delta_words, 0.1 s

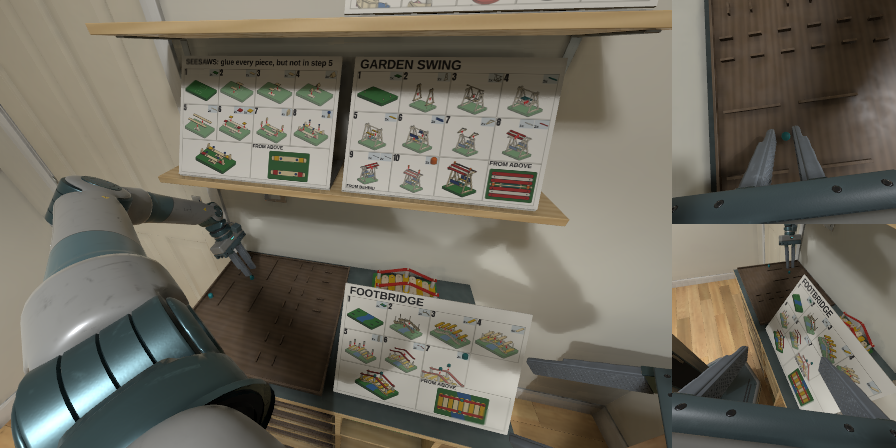R 273 397 123, -53 71 47, 66 0 75, 113. L -332 686 642, 35 93 -7, -20 0 -98, 27. Base. Head 42 36. Camera 741, 0 59 81, 100 0 0

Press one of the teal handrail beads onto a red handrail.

R right 0 L left 1 down 10 near 1 tipaway 0 B500500500
